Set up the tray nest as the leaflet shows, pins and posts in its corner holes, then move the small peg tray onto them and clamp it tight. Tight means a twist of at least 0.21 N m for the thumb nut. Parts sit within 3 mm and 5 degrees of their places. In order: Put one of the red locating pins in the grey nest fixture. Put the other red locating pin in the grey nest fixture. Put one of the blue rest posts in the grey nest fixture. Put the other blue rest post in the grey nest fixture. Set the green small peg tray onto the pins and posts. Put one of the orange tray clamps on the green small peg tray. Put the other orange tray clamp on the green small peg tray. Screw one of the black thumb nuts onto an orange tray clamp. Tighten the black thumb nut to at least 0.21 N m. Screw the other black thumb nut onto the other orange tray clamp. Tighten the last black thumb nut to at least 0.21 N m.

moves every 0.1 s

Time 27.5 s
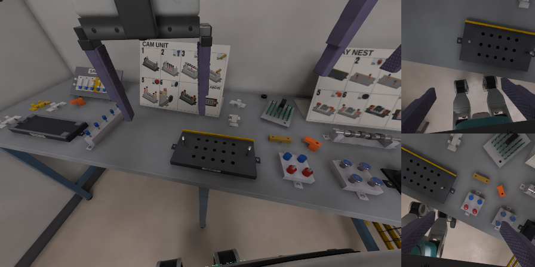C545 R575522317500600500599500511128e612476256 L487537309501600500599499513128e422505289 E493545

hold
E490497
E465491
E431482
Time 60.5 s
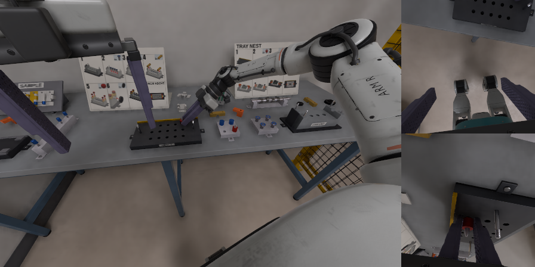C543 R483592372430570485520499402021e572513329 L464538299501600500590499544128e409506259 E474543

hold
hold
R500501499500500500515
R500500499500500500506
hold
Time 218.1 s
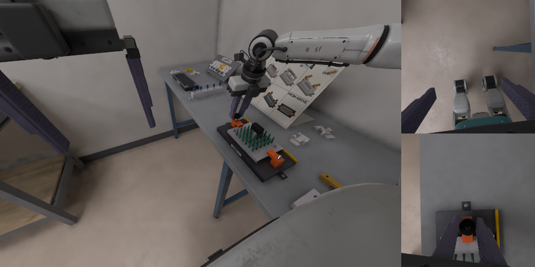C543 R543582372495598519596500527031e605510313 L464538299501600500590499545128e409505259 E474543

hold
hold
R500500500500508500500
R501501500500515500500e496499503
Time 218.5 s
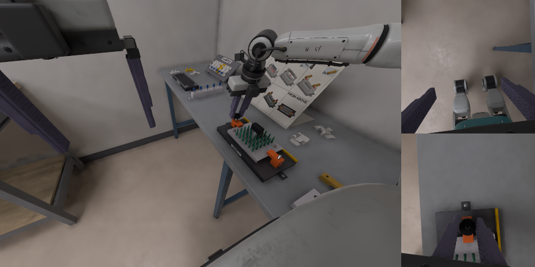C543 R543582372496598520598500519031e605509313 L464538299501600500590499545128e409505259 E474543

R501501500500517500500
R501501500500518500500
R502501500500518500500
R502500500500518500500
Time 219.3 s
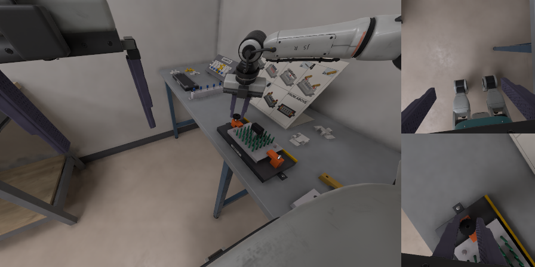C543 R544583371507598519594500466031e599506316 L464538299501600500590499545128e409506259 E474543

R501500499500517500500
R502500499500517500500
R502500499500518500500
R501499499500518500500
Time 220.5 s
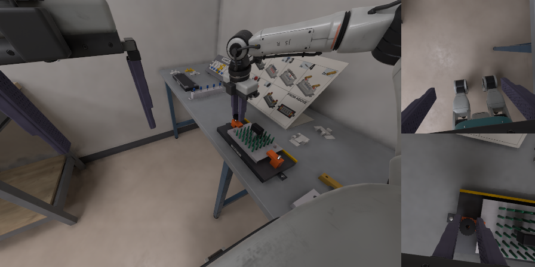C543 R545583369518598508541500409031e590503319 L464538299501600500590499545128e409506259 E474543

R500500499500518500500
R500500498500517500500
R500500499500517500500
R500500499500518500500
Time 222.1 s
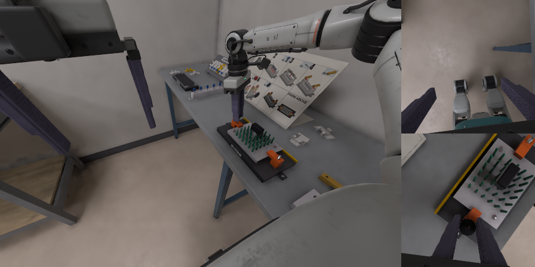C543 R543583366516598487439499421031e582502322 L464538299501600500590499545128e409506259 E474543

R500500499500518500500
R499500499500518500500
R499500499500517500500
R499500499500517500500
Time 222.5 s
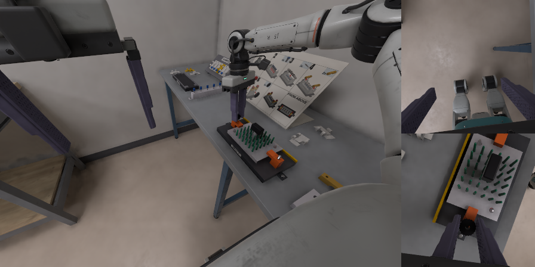C543 R542583366512598483420500440031e582502322 L464538299501600500590499545128e409506259 E474543

R499500499500518500500
R499500499500518500500
R499500499500517500500
R499500500500517500500
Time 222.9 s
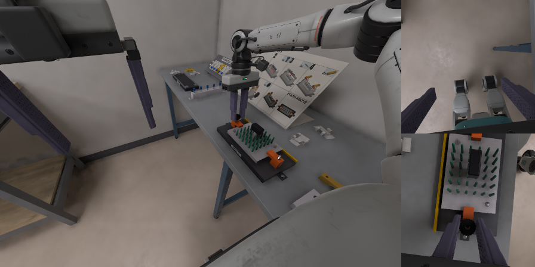C543 R541583366507598481407500464031e582502322 L464538299501600500590499545128e409506259 E474543

R499500500500518500500e504502500
R498499500500516500500
R499500500500510500500
hold
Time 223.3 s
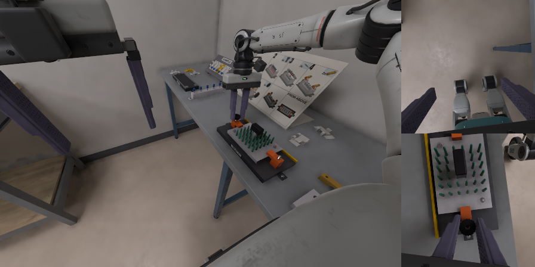C543 R540583367503598480401499483031e583503322 L464538299501600500590499545128e409506259 E474543

hold
hold
R499499500500507500500
R499499499500515500500
R499500499500518500500
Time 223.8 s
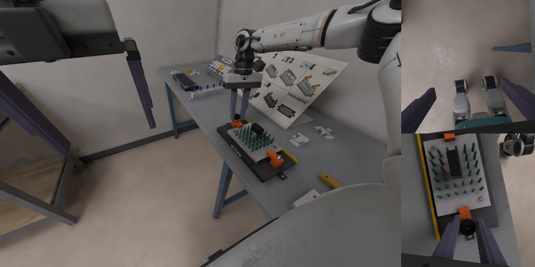C543 R540583367501598480400500494031e584502321 L464538299501600500590499545128e409506259 E474543

R499500500500518500500
R499500500500517500500
R499500500500517500500
R499500500500518500500
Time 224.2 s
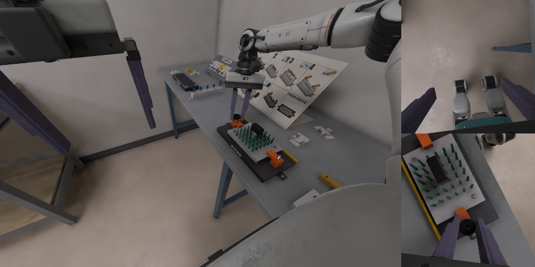C543 R540583367496598480402500520031e586501320 L464538299501600500590499545128e409506259 E474543

R499500500500518500500e506501498
R498500501500517500500
R499500501500517500500
R499500500500518500500
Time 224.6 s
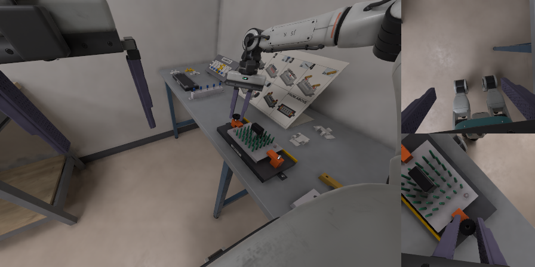C543 R539583368490598482411500546031e588501319 L464538299501600500590499545128e409506259 E474543

R499500500500518500500
R499500501500517500500
R499500501500517500500
R499500501500518500500
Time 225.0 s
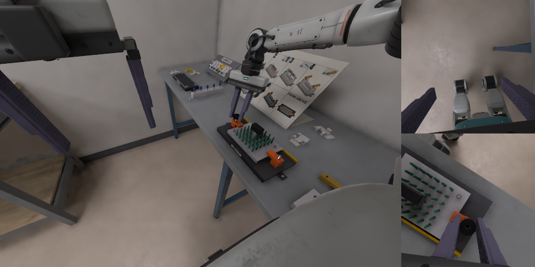C543 R539583369486598485427500568031e591499317 L464538299501600500590499545128e409506259 E474543

R499500501500518500500
R499499501500517500500
R499499501500517500500e506499497
R499500501500518500500
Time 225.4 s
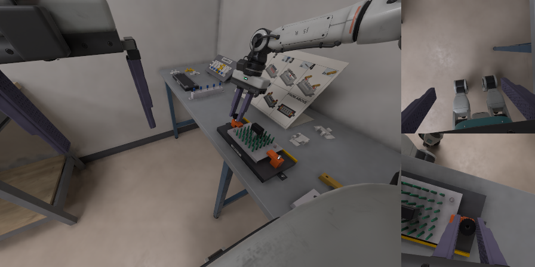C543 R539583370483598490447500585031e593498315 L464538299501600500590499544128e409506259 E474543

R499500501500518500500
R499500502500517500500
R499500501500517500500
R500500501500517500500
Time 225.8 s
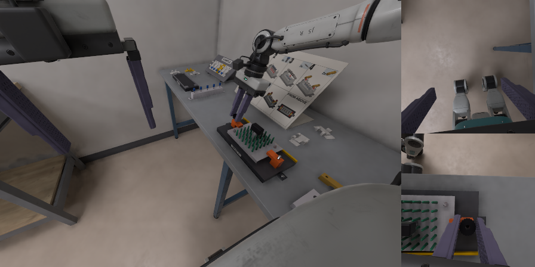C543 R539583370481598495472500596031e594496313 L464538299501600500590499545128e409506259 E474543

R500499501500518500500
R500500502500518500500
R500500501500517500500
R500500501500517500500
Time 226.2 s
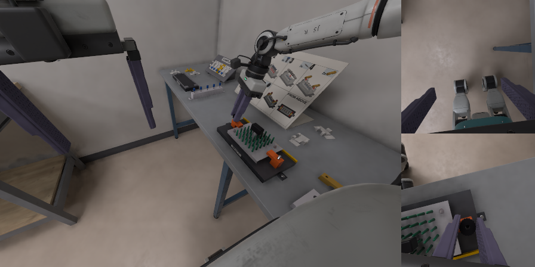C543 R539583371480598500499500600031e595493311 L464538299501600500590499545128e409506259 E474543

R500500501500518500500
R500500502500518500500
R500500501500517500500e499495496
R500499501500517500500
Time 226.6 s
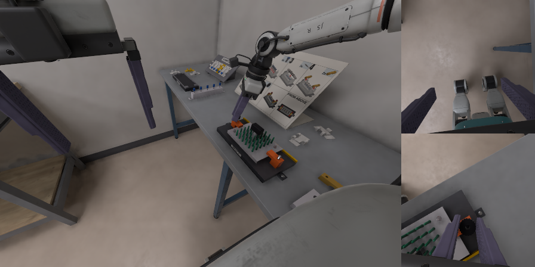C543 R540583372481598506526499597031e594490309 L464538299501600500590499545128e409506259 E474543

R501500501500517500500
R501500501499518500500
R501500501500518500500
R500500501500517500500
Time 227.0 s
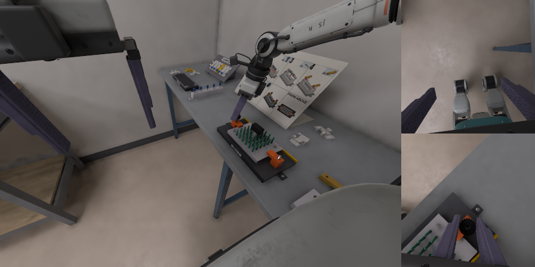C543 R540583372483598510551500586031e592486307 L464538299501600500590499545128e409506259 E474543

R500499501500516500500
R501500500500510500500
hold
hold
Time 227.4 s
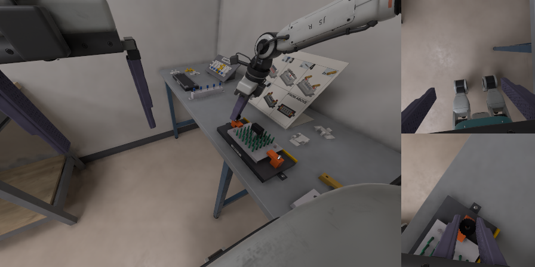C543 R541583372484598513563500577031e589484306 L464538299501600500590499545128e409506259 E474543

hold
R499499501
hold
R500498500
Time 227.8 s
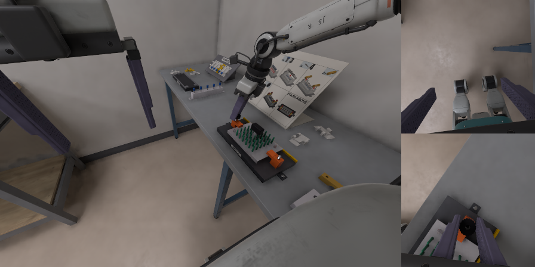C543 R541583372484598513563500578031e589484306 L464538299501600500590499545128e409506259 E474543

hold
R500498500
R500498500
hold
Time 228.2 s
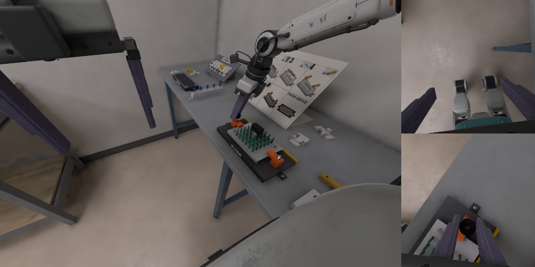C543 R541582372484598513563500578031e589483305 L464538299501600500590499545128e409506259 E474543

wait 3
R500501500
R500502499
R500502499
R500501500
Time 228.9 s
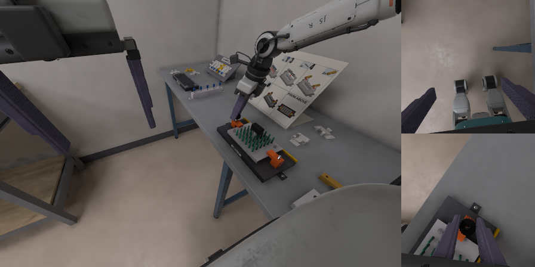C543 R541582372484598513563500578031e589483305 L464538299501600500590499545128e409506259 E474543

R500501500
R500502500
R500502500
hold
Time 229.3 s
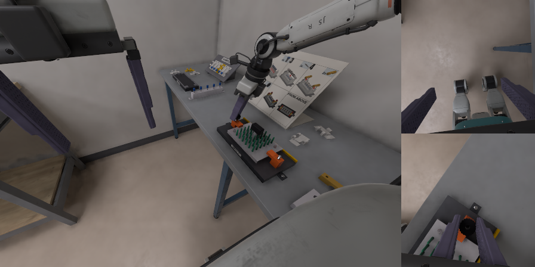C543 R541583372484598513563500578031e589484306 L464538299501600500590499545128e409506259 E474543

R500501500
R500502500
R500502500
hold
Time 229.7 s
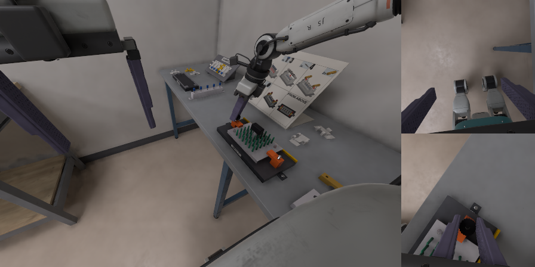C543 R541583372484598513563500578031e589484306 L464538299501600500590499545128e409506259 E474543

hold
R500501500
hold
R500501500
R500501500
hold
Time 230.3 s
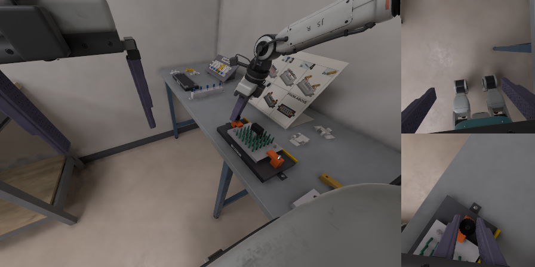C543 R541584373484598513563500578031e589484306 L464538299501600500590499545128e409506259 E474543

R500502500
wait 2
R500501499
R500500499500501500515
hold
R500500499500500500500
R500500500
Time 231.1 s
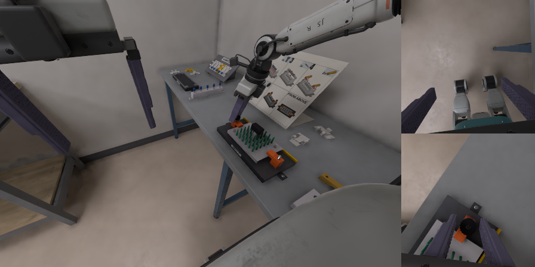C543 R541584372485598513564500577046e589484306 L464538299501600500590499545128e409506259 E474543

R500500501499499499500
R502499499497497495500e493503506
R503499498494495491500e489505511
R503499497492493489500e486508515
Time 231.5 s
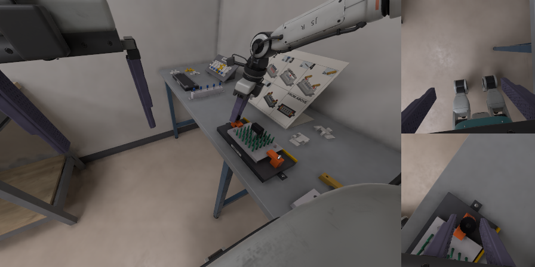C543 R542584372491599508560499580046e586485308 L464538299501600500590499545128e409506259 E474543

R503499497492490490500e489511515
R502500498496473493500e506520513
R501500500499456498500e517522509
R501500501500448500500
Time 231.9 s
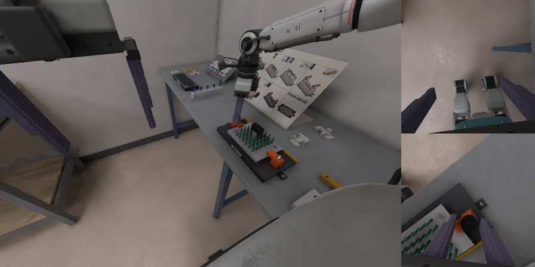C543 R542583371501600500524500597046e587492314 L464538299501600500590499545128e409506259 E474543

R500500500500446500500
R499500499500445500500
R500500500500446500500e510512503
R500500500500446500500
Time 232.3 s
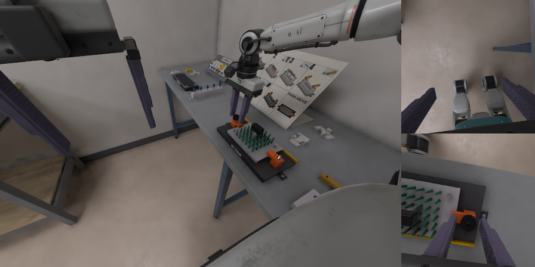C543 R541583371500600500446500584046e591497316 L464538299501600500590499544128e409506259 E474543

R500500500500446500500
R500500500500446500500
R500500500500446501500
R500500500500445501500
